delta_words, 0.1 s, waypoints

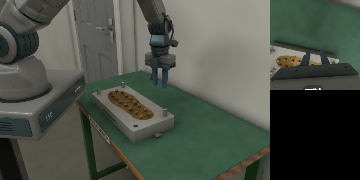R 85 342 832, 0 100 0, 76 0 -65, 34. Base. Camera 1231, -2 40 92, 100 4 0

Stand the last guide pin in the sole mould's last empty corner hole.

R left 3 away 66 cw 2 B500500500
